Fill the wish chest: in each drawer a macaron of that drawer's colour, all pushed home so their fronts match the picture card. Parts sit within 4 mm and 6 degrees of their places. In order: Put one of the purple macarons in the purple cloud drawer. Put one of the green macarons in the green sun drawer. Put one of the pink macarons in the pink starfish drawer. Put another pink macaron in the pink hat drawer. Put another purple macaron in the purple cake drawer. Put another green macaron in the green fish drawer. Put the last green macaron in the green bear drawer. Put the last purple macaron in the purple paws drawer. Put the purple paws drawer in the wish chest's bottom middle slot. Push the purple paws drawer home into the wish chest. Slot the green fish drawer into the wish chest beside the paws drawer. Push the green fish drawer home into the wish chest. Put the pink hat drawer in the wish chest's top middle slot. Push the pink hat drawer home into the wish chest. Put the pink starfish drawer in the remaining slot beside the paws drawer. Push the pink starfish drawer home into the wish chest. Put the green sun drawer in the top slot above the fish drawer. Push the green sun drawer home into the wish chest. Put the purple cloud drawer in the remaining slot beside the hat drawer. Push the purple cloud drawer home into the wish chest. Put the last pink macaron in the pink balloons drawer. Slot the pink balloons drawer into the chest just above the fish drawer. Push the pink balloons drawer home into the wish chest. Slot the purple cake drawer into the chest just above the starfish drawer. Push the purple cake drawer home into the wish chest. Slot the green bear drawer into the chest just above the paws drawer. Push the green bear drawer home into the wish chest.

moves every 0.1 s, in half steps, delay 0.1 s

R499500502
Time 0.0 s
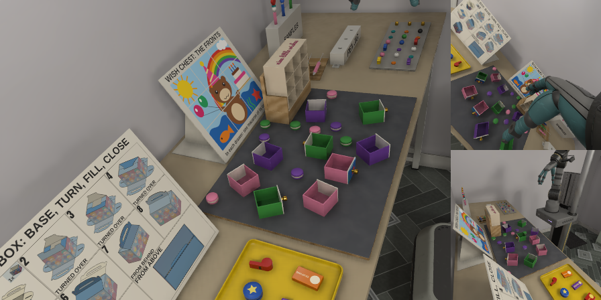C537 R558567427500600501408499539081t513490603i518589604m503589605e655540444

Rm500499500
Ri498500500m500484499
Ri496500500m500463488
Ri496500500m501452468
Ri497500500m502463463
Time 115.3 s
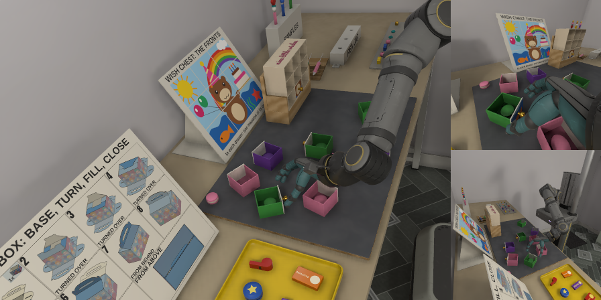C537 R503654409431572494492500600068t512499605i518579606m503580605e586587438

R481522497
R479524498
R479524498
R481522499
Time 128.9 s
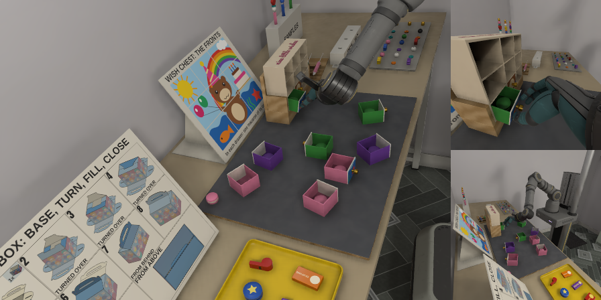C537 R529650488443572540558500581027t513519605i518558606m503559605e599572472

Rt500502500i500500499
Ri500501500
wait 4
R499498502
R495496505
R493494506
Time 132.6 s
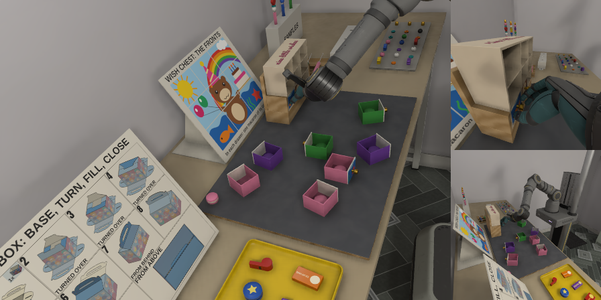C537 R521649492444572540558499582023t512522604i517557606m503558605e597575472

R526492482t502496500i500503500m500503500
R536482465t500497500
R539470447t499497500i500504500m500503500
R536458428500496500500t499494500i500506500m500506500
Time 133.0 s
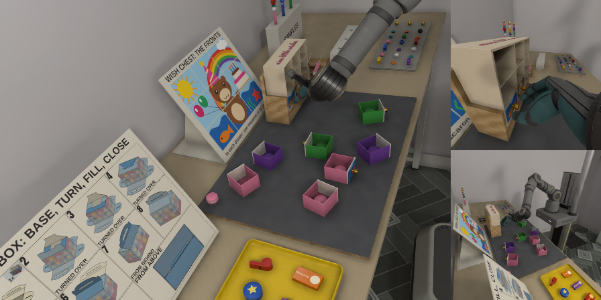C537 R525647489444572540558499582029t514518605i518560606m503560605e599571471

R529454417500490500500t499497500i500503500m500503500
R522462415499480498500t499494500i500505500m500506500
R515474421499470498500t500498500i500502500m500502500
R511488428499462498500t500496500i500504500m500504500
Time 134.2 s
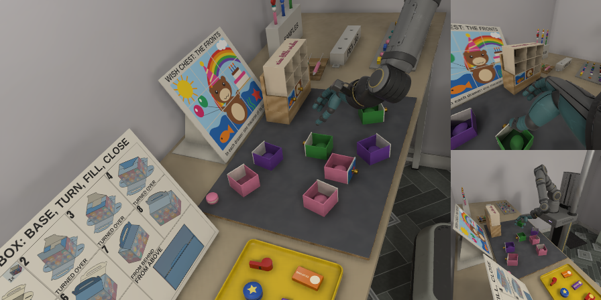C537 R531641454433574505506498600052t513507605i518572606m503572605e609558465

R504502432499450498500t500497500i500503500m500503500
R502500435499450498500
R502500435499450496500t500497500i500503500m500503500
R504500434499450496500
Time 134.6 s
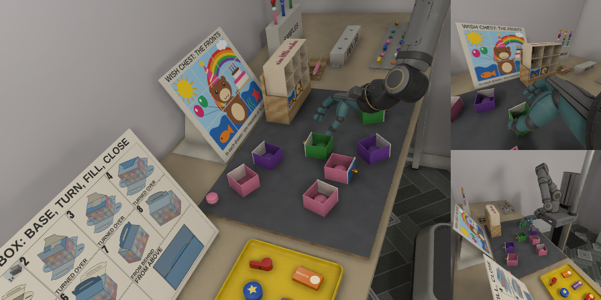C537 R532641444434575490483498598057t513505605i518574606m503574605e611556464

R504500432499450496500t500497500i500503500m501503500
R504500432499450498500
R504500432499450498500t500497500i500502500m500502500e506498507
R503502431499450498500e503502510
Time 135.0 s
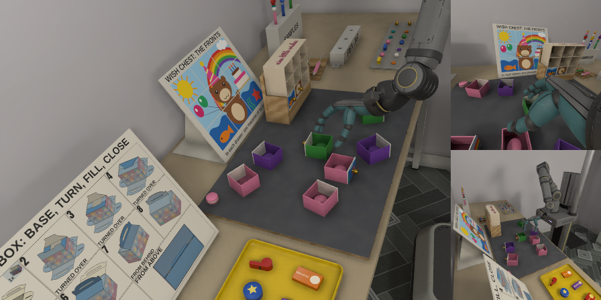C537 R533642433441576473457499591063t513502605i518577606m504577605e613554464

R501508431499452498500t500498500i500502500m500502500
R494522433499458498500
R485536438499468498500
R475552449499478498500
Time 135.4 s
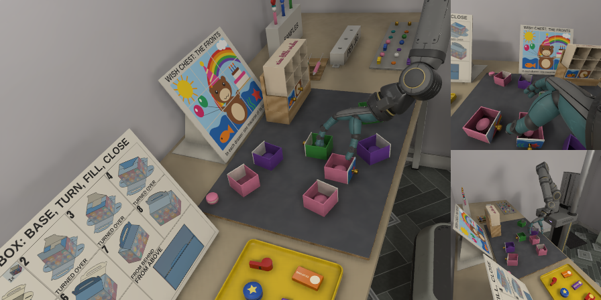C537 R533643421451576458434499575068t513499605i518580606m504579605e611556465

R472558460
R475554472
R480540481
R489524491
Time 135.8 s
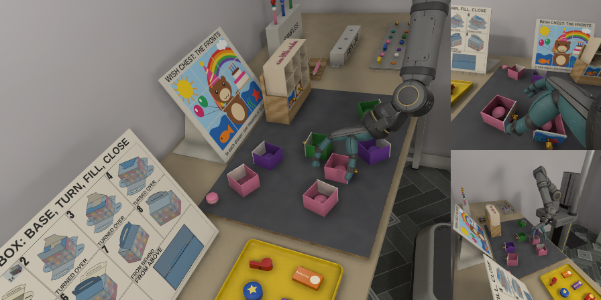C537 R530651414455577455429500570068t513499605i518580606m504580605e604562465

hold
hold
R500500500
hold
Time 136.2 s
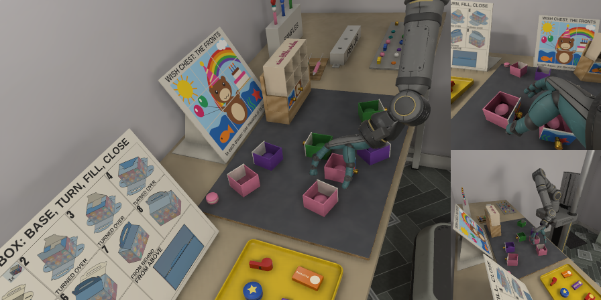C537 R528654413455577455429500570068t513499605i518580606m504580605e601565465

hold
R497506497
R495512489
R489520484
R486524481
R486526481
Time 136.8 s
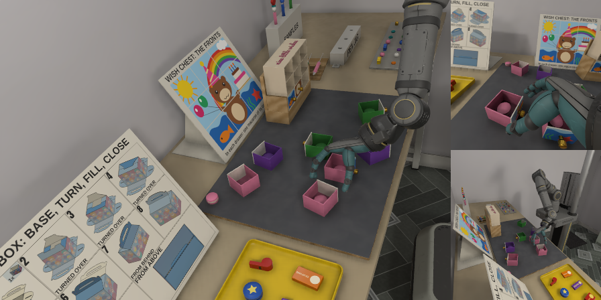C537 R527655411455577455429500570068t513499605i518580606m504580605e599567464

R489522482
R492516488
hold
hold
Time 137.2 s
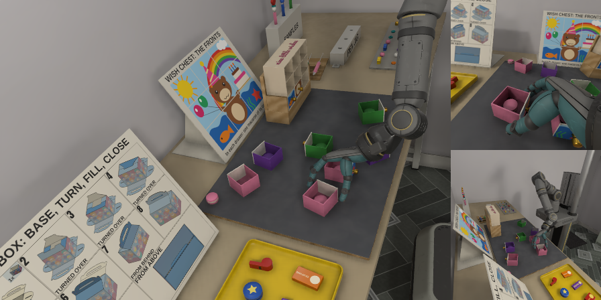C537 R526659409455577455429500570068t513499605i518580606m504580605e596571462

Rt500502500i500499500m500497500
R501498502t500504500i500497500m500495500
Rt500504500m500495500
Rt500504500i500497500m500495500
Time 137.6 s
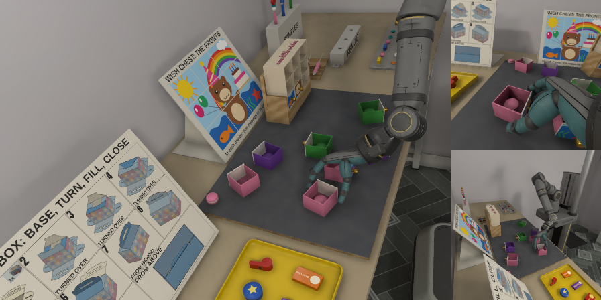C537 R525660408455577455429500570062t513502605i518577606m504576605e595571462

Rt500504500i500497500m500495500
Rt500504500i500497500m500495500
Rt500504500i500497500m500495500
Rt500504500i500497500m500495500
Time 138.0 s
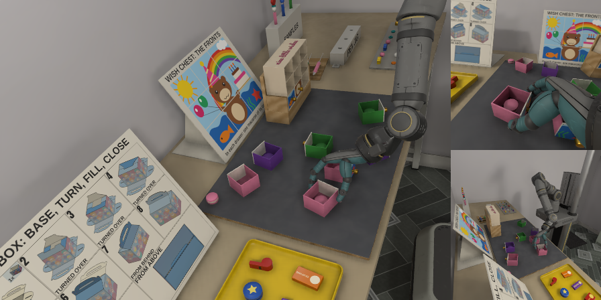C537 R525660408455577455429500570054t513506605i518574606m504571605e595571462

Rt500504500i500497500m500498500
Rt500499500i500497500m500501500
Ri500497500m500501500
Ri500496500
hold
Ri500499500
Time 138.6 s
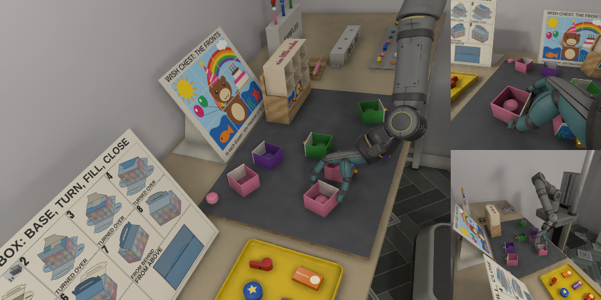C537 R525660408455577455429500570052t513506605i518569606m504570605e595571462

Rt500505500i500499500m500498500
Rt500509500i500496500m500497500
Rt500511499i500495499m500497499
R501496502i500494499m500496499
R500484500t501510499i500493499m500495499
R500468500e514482504
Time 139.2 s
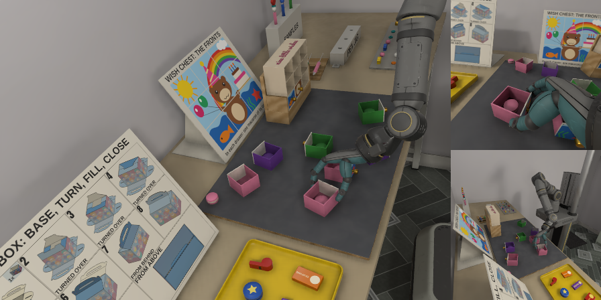C537 R525659408455577455429500570048t513508604i518569605m504569605e596571462

R500446500
R501428504500502500500
R504418515500508500500
R508420529500514500500
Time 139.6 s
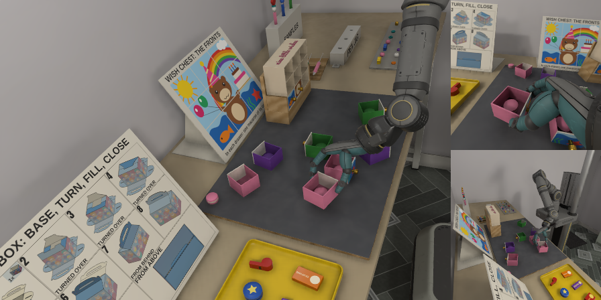C537 R525650409454577455430500571048t513508604i518568605m504568605e600565462

R513436553500526500500
R518452570500536500500
R521466583500544500500e538468504
R524472591500548500500e535472505
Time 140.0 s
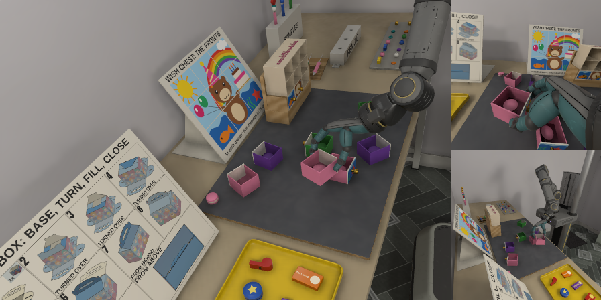C537 R527642416449577461439500579048t513508604i518568605m504568605e606559462

R524474593500548500500e532476503
R522474593500550500500e531476500
R522476593500550500500e529480500
R522476593500550500500
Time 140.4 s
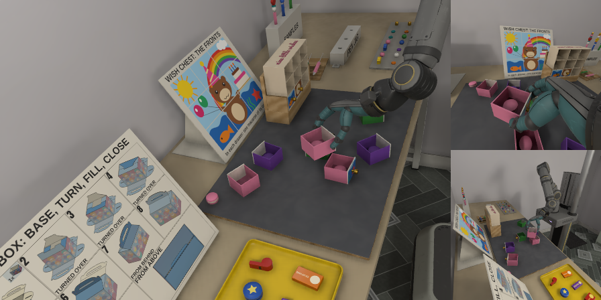C537 R530638430441576475461500592048t513508604i518568605m504568605e612554462

R523478595502550499500
R523478595502550499500
R520480594502550499500
R520478592500550500500
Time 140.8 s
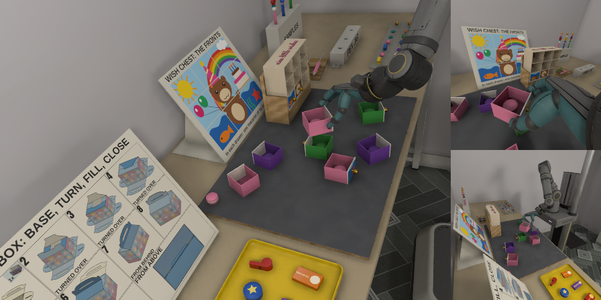C537 R534634447436577494490499600048t513508604i518568605m504568605e616551462

R520478592500550500500
R520476592500550500500
R520478592499550498500
R520478592499548498500e502504516
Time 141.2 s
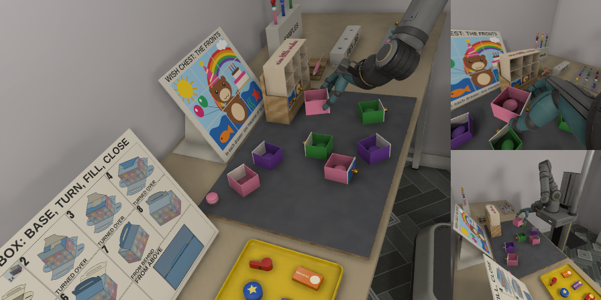C537 R536631460436577509513500599048t513508604i518568605m504568605e618550462

R520478592500548500500
R520478594500546500500
R523480602500538500500
R524482607500528500500
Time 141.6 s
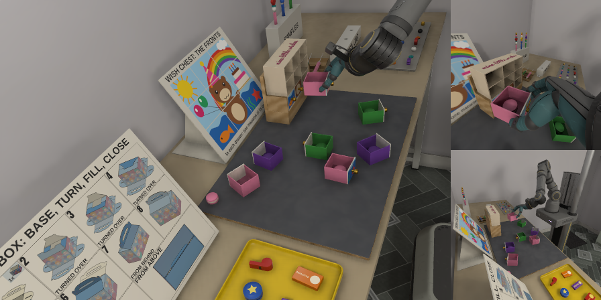C537 R540628476441577526540500592048t513508604i518568605m504568605e619551465

R525484609
R523488602502508499500
R515492583
R503494562
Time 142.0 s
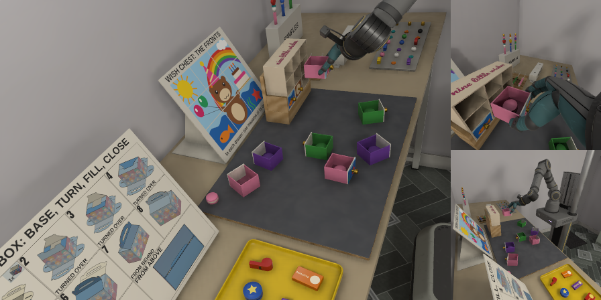C537 R543626491443577530546500589048t513508604i518568605m504568605e623549466

R492496544
R482498532
R475500524
R472500518
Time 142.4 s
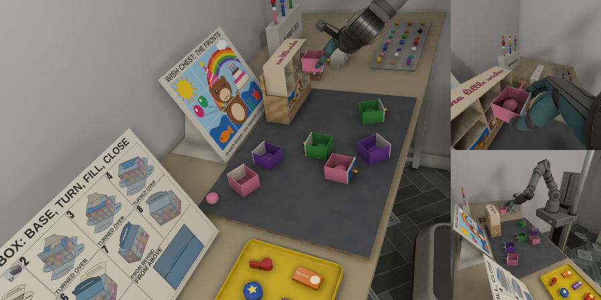C537 R542625498444577530546499589048t513508604i518568605m504568605e624549468

hold
R488500508
hold
hold
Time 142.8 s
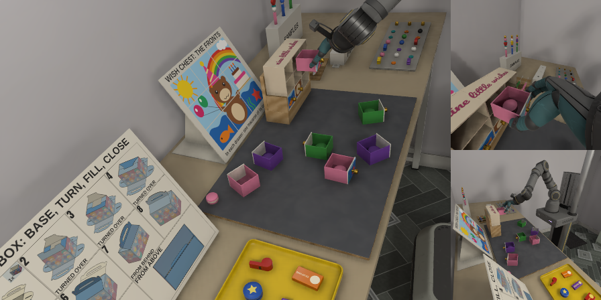C537 R539625500444577530546499589048t513508604i518568605m504568605e622551470

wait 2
R497500503
R493502504499500502500
R491502505
hold
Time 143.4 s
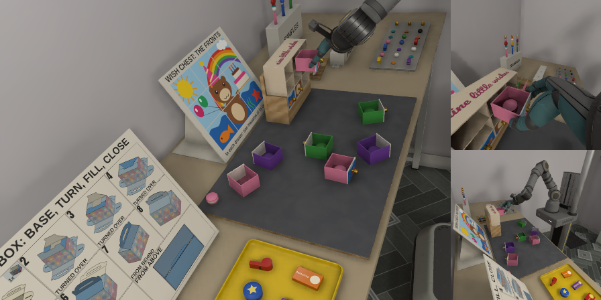C537 R538625500443577530546499589048t513508604i518568605m504568605e621552470

hold
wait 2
R499498502
hold
R495498504502500499500
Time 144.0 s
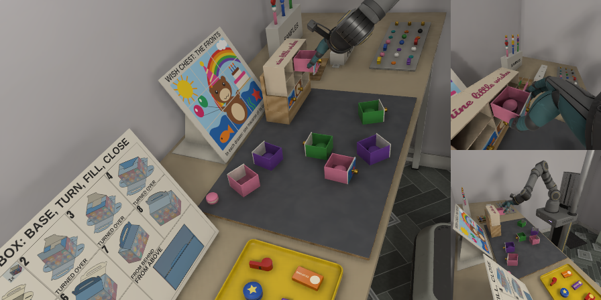C537 R537626500443576530546500589048t513508604i518568605m504568605e621552471

R495498504
R491498507
R490500509
R488500510
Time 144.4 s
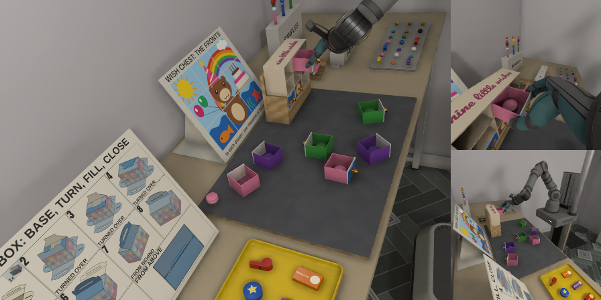C537 R536625501443576530546499589048t513508604i518568605m504568605e620553471

R488502510
R488500510
R488500508
R488500508
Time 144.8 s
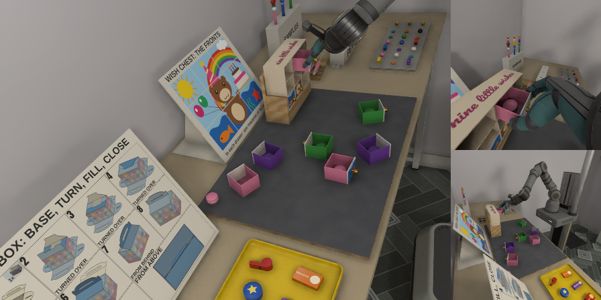C537 R534626502443576531546499589048t513508604i518568605m504568605e619554472

R488500508
R488500508
R488500508
R488500508
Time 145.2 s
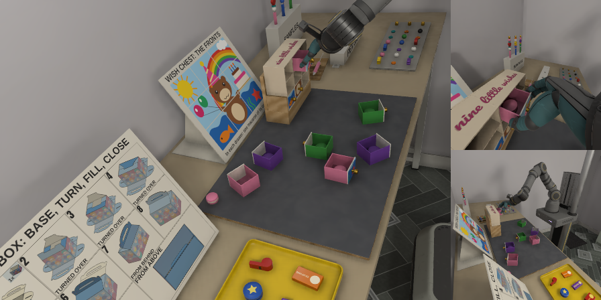C537 R532626503443576531546499589048t513508604i518568605m504568605e618555472

R488500510
R488500510
R488500510
R490500507
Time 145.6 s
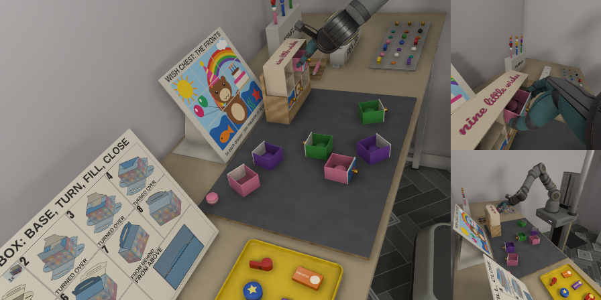C537 R530626504443576531546499589048t513508604i518568605m504568605e616556473

hold
hold
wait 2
Rt500506500i500496500m500498500
R500498500t500501500i500499500m500499500
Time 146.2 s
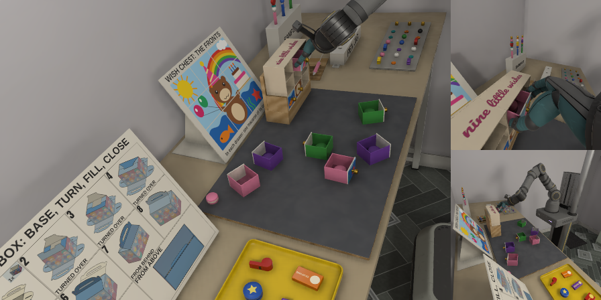C537 R529626505443576531546499589048t513508604i518568605m504568605e615557474

R499498498t500499500i500501500m500501500
Rt500499500i500502500m500502500
Rt500498500i500502500m500502500
Rt500498500i500503500m500503500
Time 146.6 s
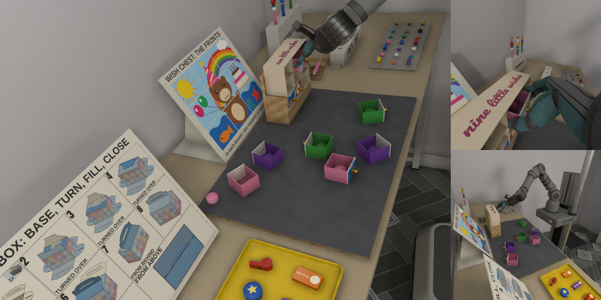C537 R529626505443576531546499589051t513506604i518570605m504570605e615557473

Rt500495500i500506500m500506500
Rt500497500
hold
hold
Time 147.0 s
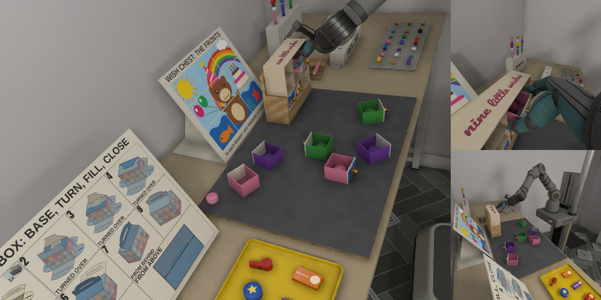C537 R529626505443576531546499589060t513503604i518576605m504575605e615557473

hold
R500500500
hold
R498500499
R499500498
R505500496500504500500
R511502495500508500500e501502504
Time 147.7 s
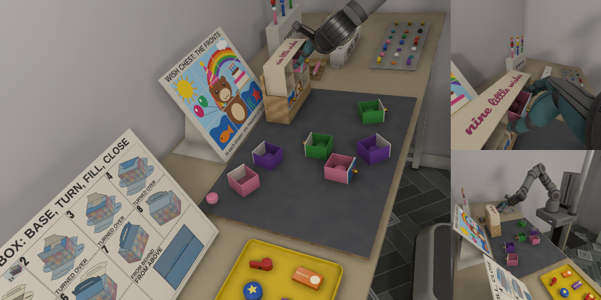C537 R529626504443576531546499589061t513503604i518576605m504576605e615557473

R514502492500512500500
R518504491498514501500
R518504489498514501500
R520504488498514501500
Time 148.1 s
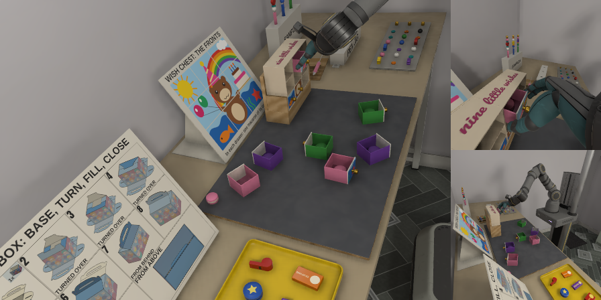C537 R532626503445576534552500585061t513503604i518576605m504576605e615557473

R518502489500512500500
R516502489500512500500
hold
hold
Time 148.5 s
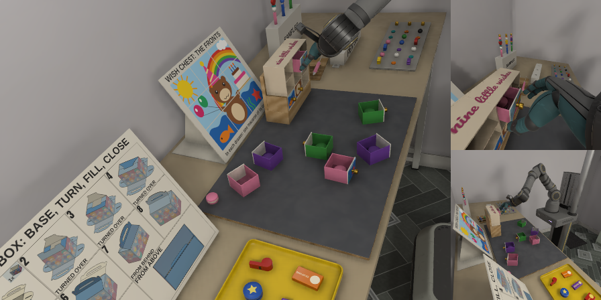C537 R534627501447576537557500582061t513503604i518576605m504576605e615557473

hold
Rt500505500i500496500m500496500
Rt500510500i500490500m500490500
Rt500513500i500488500m500488500
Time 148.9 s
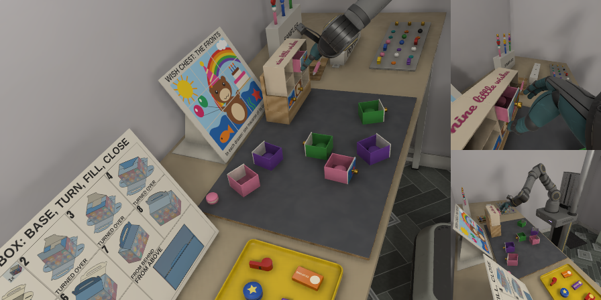C537 R534627501447576538558500581054t513506604i518572605m504572605e614557473

Rt500512500i500488500m500488500
Rt500511500i500490500m500490500
Rt500502500i500498500m500499500
Rt500498500i500499500m500499500
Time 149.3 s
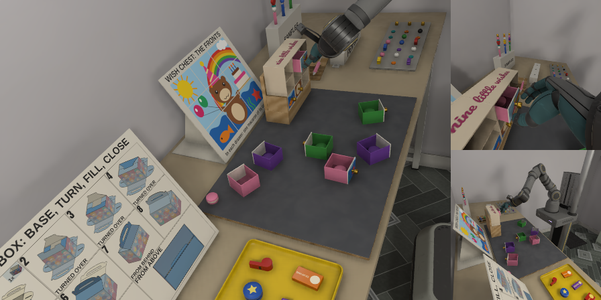C537 R534627501447576538558500581030t513518605i518561605m504561605e614557473

Rt500502500i500498500m500498500
Rm500498500
Rt500501500i500499500m500499500
Rt500501500i500499500m500499500
Rt500505499i500496499m500498499
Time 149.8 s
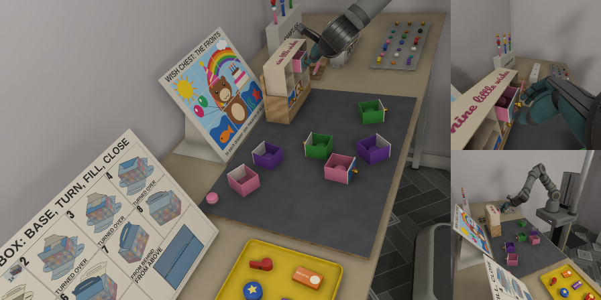C537 R534627501447576538558500581027t513519605i518559605m504559605e614557473

Rt500501500i500499500m499500500
Rt500504499i500497499m500499499
Rt500499500i500502500m500500501
Ri500501500
hold
Rm500499500
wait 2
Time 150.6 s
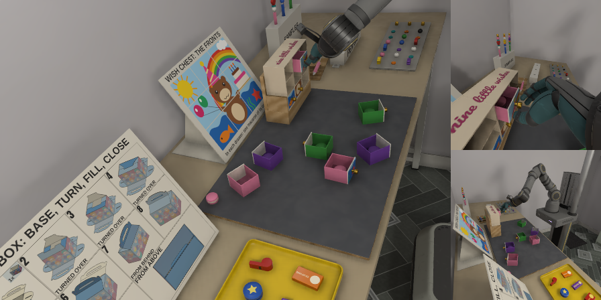C537 R534627501447576538558500581024t513521604i518558605m504558606e614557473

R497498503
R493498506
R490498507499500498500
R490498509
R490498509
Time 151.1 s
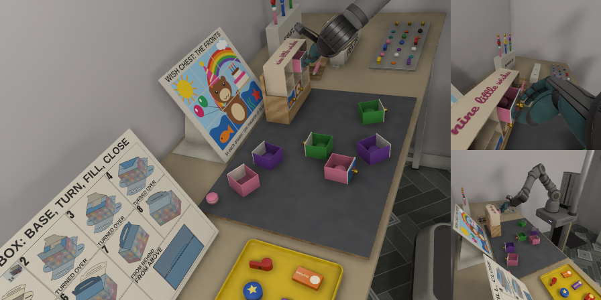C537 R533627502448576538558500581024t513521604i518558605m504558606e614558473

R490498509
R488498510
R488500508
R488500508
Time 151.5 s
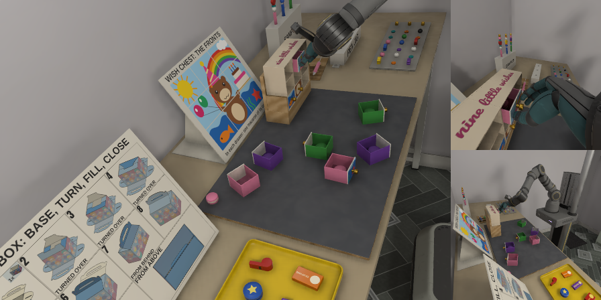C537 R532627503448577537558500581024t513521604i518558605m504558605e613559473

R488500508
R488500508
R488500508
R490498507
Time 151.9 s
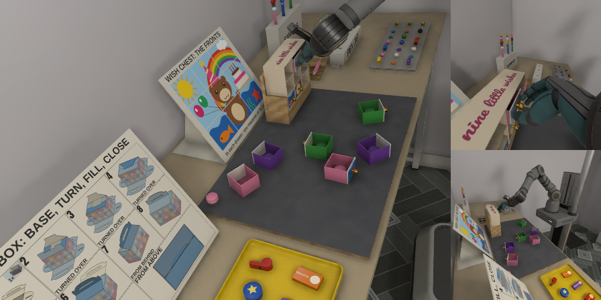C537 R529627504448577537558500581024t513521604i518558605m504558605e611560474

R491498507
hold
R495498505
hold
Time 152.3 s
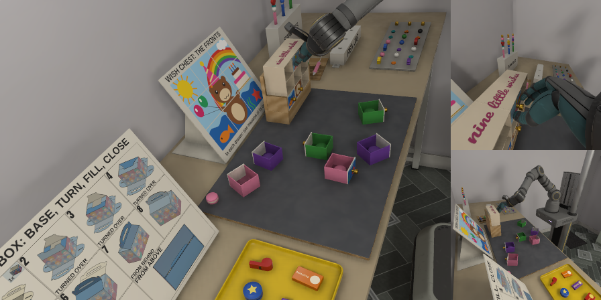C537 R528626505448577537558500581024t513521604i518558605m504558605e611561474

R495500505
hold
R495500504
R500500500
Rt501500501
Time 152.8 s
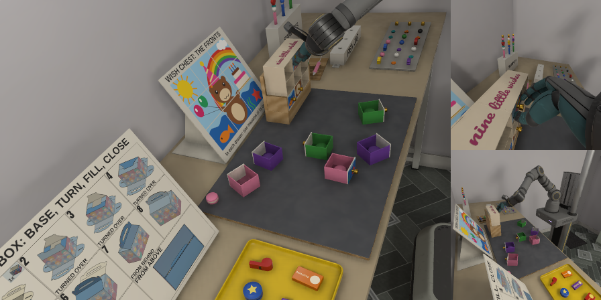C537 R528626505448577537558500581024t512521604i518558605m504558605e610561474

hold
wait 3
R511500495
R521498488t502499500
R530498481501494496500t501499500
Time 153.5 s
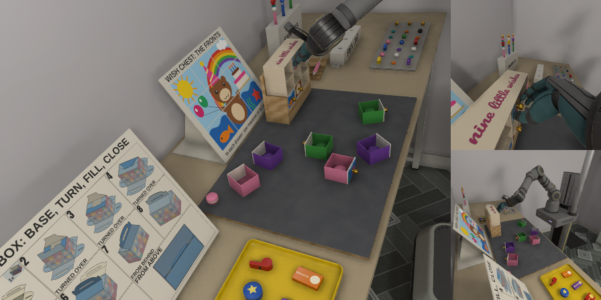C537 R529626504448577537558500581024t513521605i518558605m504558605e610561474

R533496476502488493500t500499500i500501501m500501500
R525498472505476488500
R516500468506468486500t499498500i500502500m500502500
R510502468508460483500
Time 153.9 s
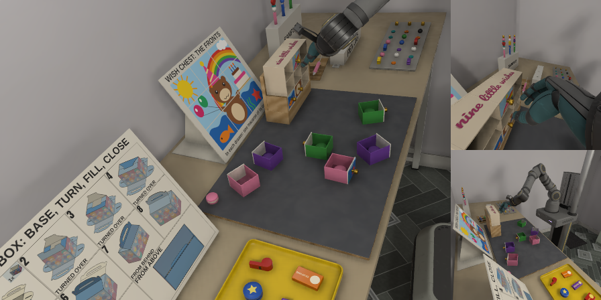C537 R533626500448578534550495587026t513520605i518559606m504559606e615556472

R505502467509458481500
R505502467509456479500i500501500m500501500
R505502467511456478500t500499500i500501500m500502500
R505502467509456479500i500501500
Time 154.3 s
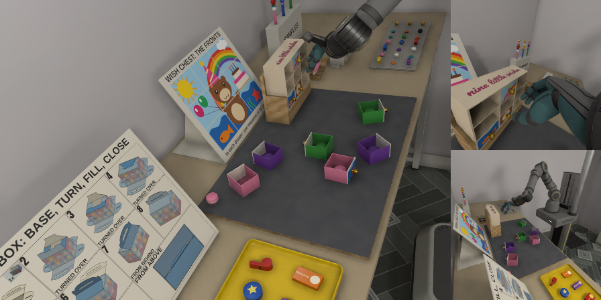C537 R534627495450582526528487595029t513519605i518560605m503560606e619553470

R505502467509456481500t500498500i500501500
R503502468509456481500i500501500m500501500
R503504468509456481500i500502500m500501500
R503506468509456481500t500498500m500501500
